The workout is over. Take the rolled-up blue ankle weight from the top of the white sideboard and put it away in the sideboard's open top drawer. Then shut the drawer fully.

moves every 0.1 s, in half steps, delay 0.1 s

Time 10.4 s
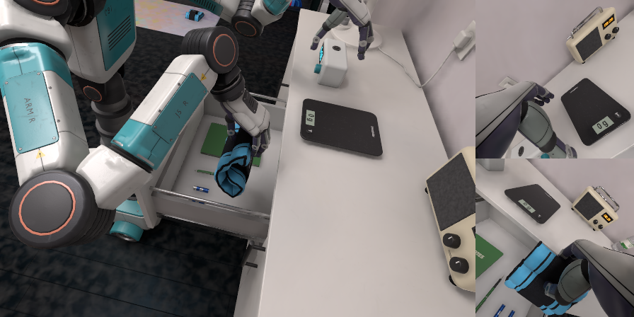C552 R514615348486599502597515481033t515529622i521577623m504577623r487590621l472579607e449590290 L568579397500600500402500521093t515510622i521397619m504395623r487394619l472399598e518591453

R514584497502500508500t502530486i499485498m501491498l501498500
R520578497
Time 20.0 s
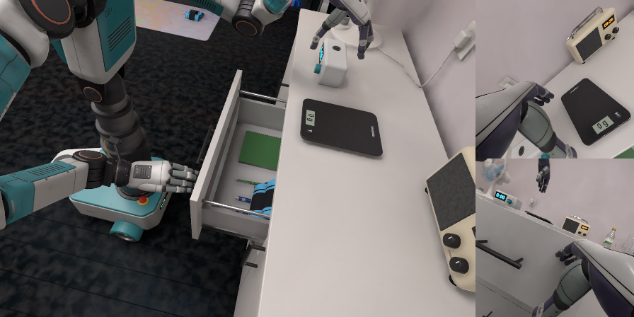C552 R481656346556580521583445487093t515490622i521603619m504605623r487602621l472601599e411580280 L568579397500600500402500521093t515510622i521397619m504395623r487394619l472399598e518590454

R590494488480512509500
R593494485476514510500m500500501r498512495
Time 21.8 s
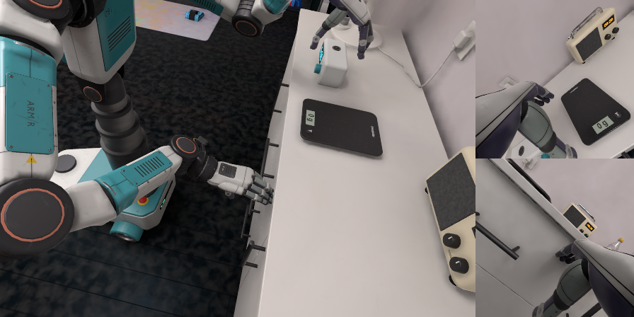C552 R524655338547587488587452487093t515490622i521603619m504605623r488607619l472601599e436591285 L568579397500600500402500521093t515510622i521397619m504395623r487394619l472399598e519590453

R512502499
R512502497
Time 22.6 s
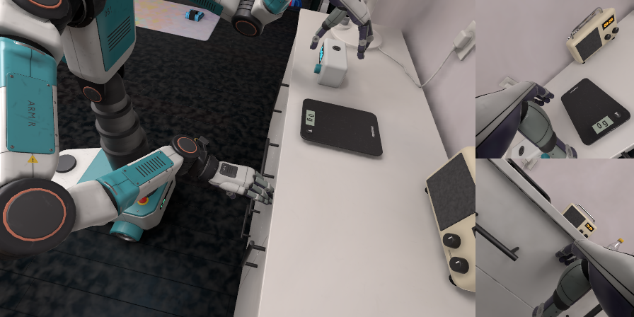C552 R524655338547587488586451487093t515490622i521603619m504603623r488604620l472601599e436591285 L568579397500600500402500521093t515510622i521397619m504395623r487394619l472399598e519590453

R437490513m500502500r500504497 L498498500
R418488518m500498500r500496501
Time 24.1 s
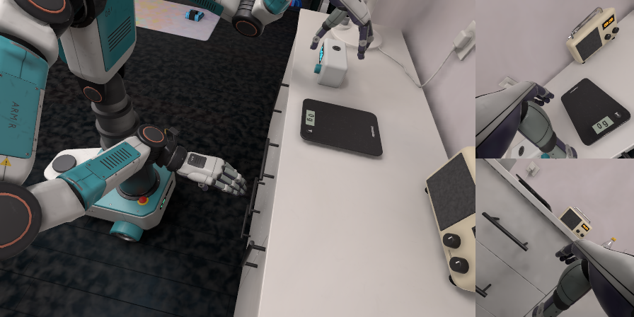C552 R506652342546588489587452488093t515490622i521603619m504605623r488605619l472601599e427589283 L568579397500600500402500521093t515510622i521397619m504395623r487394619l472399598e519590453

hold
hold
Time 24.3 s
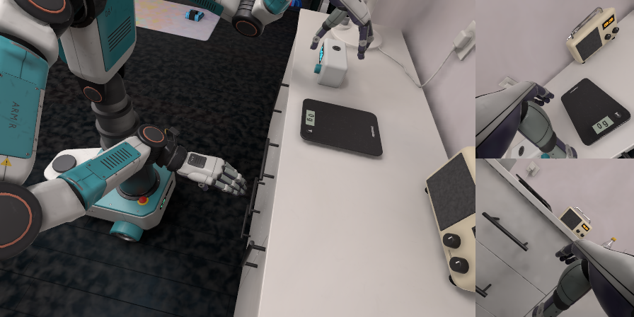C552 R506652342546588489587452488093t515490622i521603619m504605623r488605619l472601599e427589283 L568579397500600500402500521093t515510622i521397619m504395623r487394619l472399598e519590453

hold
hold
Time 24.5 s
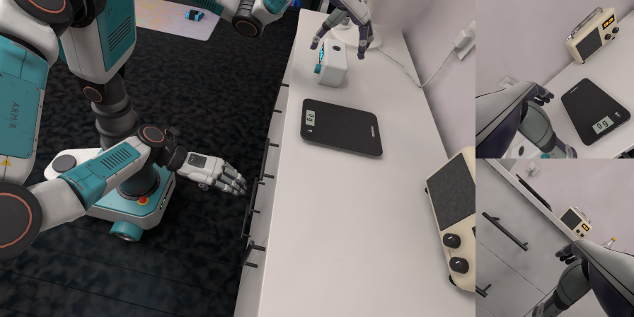C552 R506652342546588489587452488093t515490622i521603619m504605623r488605619l472601599e427589283 L568579397500600500402500521093t515510622i521397619m504395623r487394619l472399598e519590453

hold
hold
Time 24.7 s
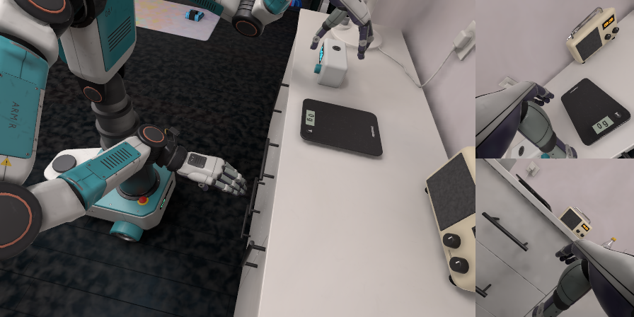C552 R506652342546588489587452488093t515490622i521603619m504605623r488605619l472601599e427589283 L568579397500600500402500521093t515510622i521397619m504395623r487394619l472399598e519590453

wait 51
L498498500
R500500500
R500500500 L500500498
hold
hold
hold
hold
L499498502
hold
hold
hold
hold
hold
hold
hold
hold
hold
hold
hold
hold
hold
hold
hold
hold
hold
hold
R498498500 L498498500
hold
hold
hold
hold
hold
hold
hold
hold
hold
hold
hold
hold
hold
hold
hold
hold
hold
hold
hold
hold
hold
hold
hold
hold
hold
hold
hold
hold
hold
hold
hold
hold
hold
hold
hold
hold
hold
hold
hold
hold
hold
hold
L498498500
R500498500
hold
R500500498
L498498500
hold
hold
hold
R500498502
done
